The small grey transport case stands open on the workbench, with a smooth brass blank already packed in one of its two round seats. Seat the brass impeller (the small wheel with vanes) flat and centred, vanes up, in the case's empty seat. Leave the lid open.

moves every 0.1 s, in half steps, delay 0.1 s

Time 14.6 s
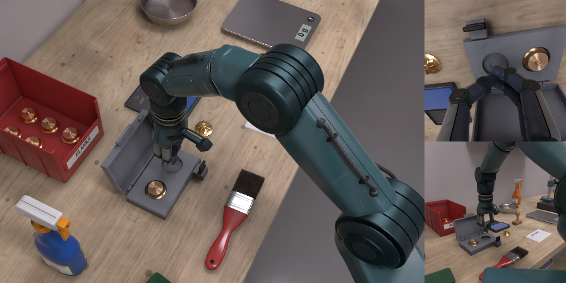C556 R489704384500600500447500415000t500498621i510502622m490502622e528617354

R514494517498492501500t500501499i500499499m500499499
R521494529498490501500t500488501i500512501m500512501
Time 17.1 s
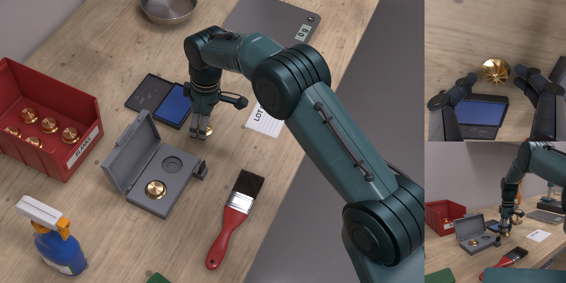C556 R504716411499600497475497403043t500471622i510529623m490529623e536633371

Rt500505500i500495500m500495500
Rt500505500i500495500m500495500
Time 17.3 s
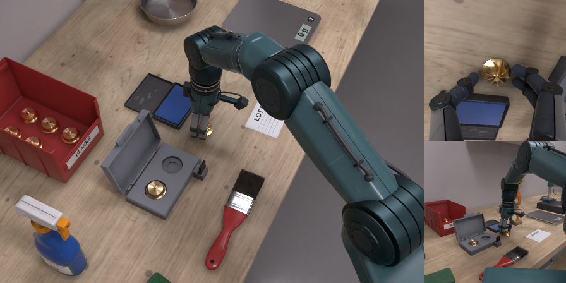C556 R504716411499600497475497403036t500475622i510525623m490525623e536633371

Rt500506500i500495500m500495500
Rt500506500i500495500m500495500
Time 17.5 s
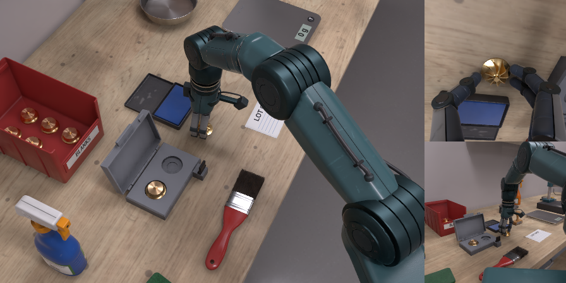C556 R504716411499600497475497403030t500478622i510523623m490523623e536633371

Rt500506500i500495500m500495500
Rt500503500i500495500m500495500
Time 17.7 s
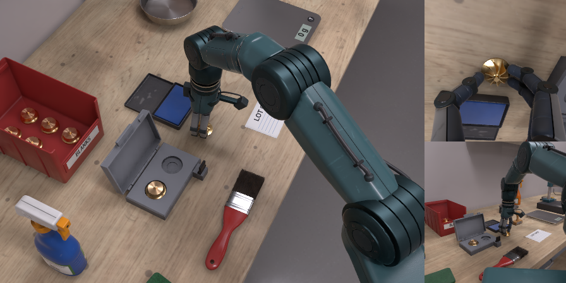C556 R504716411499600497475497403025t500481623i510521623m490520623e536633371

Rt500500499i500500499m500495500
Rt500504498i500498499m500498499
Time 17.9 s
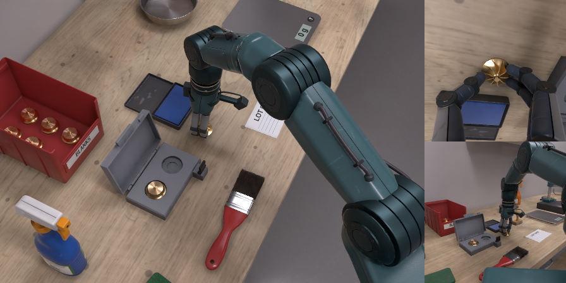C556 R504716411499600497475497403024t500480623i510520623m490519624e536633371

Rt500508497i500496498m500496498
Rt500508498i500496499m500498499
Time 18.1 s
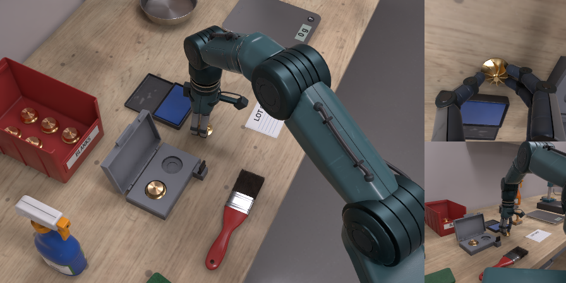C556 R504716411499600497475497403024t500481622i510520623m490519623e536633371

Rt500506499
Rt500505499
R503496497
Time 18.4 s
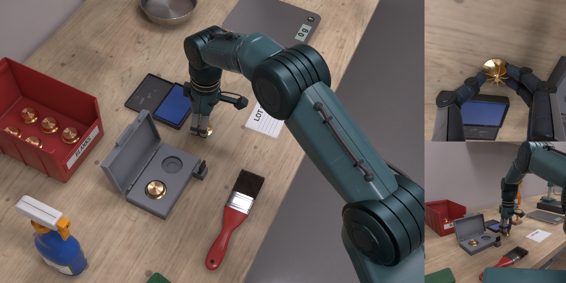C556 R504716411499600497475497403023t500482622i510520623m490519623e536633371

R503492497m500496499
R503488497
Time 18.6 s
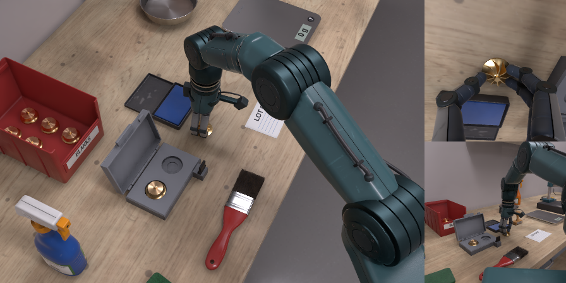C556 R504715411499600497475497403023t500482622i510520623m490519623e536633371

R502488499
R502492499
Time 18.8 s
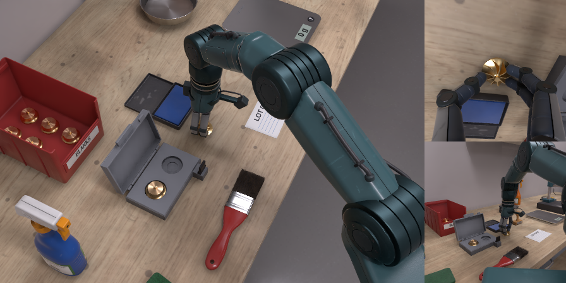C556 R504714411499600497475497403023t500482622i510520623m490519623e536632370

hold
Rt500506498
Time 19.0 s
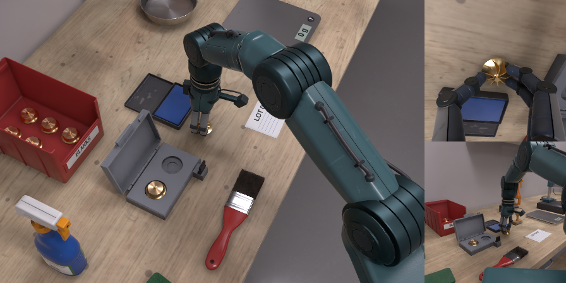C556 R504714411499600497475497403023t500482622i510520623m490519623e536632370

Ri500495499m500495498
R504496499
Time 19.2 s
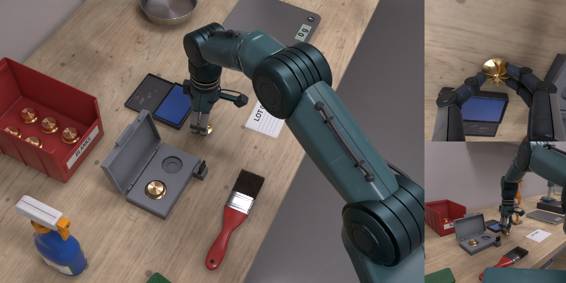C556 R504714411499600497475497403023t500482622i510520623m490519623e536632370

hold
R503498497
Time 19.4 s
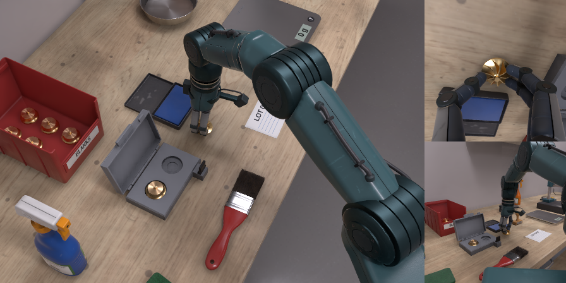C556 R504714411499600497475497403023t500482622i510520623m490519623e536632370

hold
hold
hold
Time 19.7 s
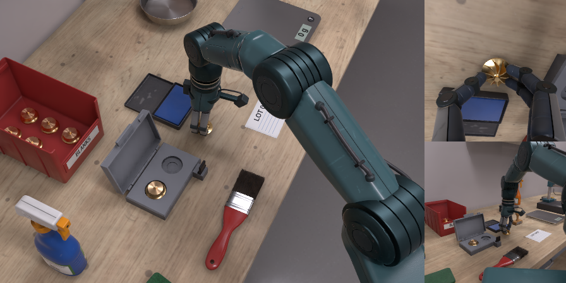C556 R504714411499600497475497403023t500482622i510520623m490519623e536632370

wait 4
R503496497
R503492497
R502488496
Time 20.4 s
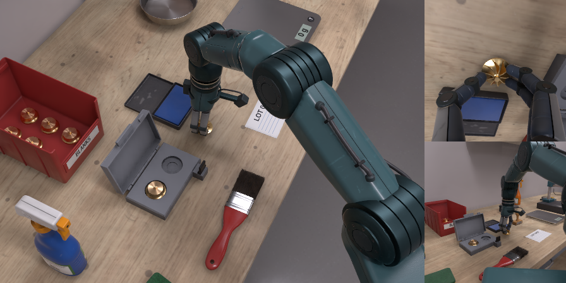C556 R504713411499600497475497403023t500482622i510520623m490519623e536632370

R501484492
R497482487
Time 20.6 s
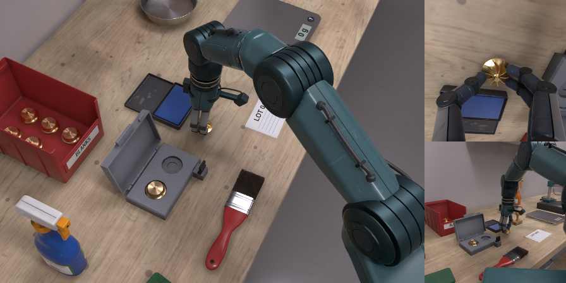C556 R503711410499600497475497403023t500482622i510520623m490519623e536630370

R493480482
R489482478
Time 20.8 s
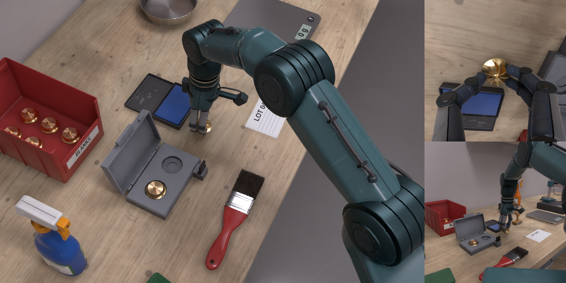C556 R502709408499600497475497403023t500482622i510520623m490519623e536628369

R487482475
R486488470
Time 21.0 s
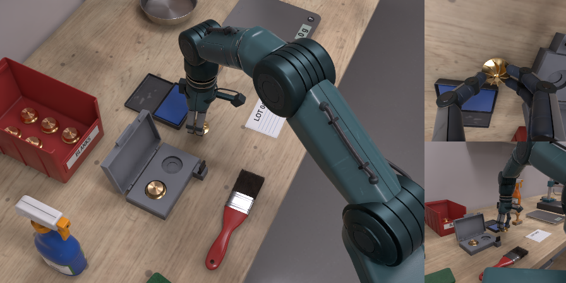C556 R500708405499600497475497403023t500482622i510520623m490519623e535626367

R483490467
R482494466
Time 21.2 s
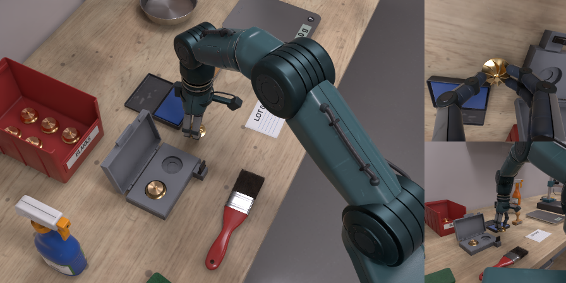C556 R498707401499600497475497403023t500482622i510520623m490519623e534625365

R480494462
R480496462
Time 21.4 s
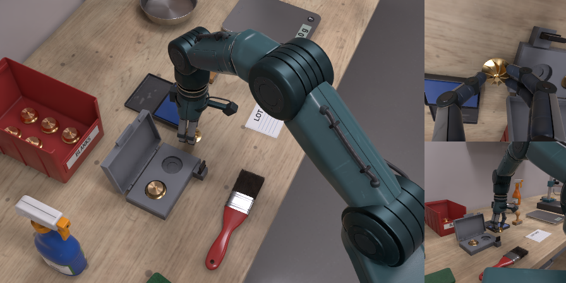C556 R496707397499600497475497403023t500482622i510520623m490519623e533623363

R478498464
R478500464
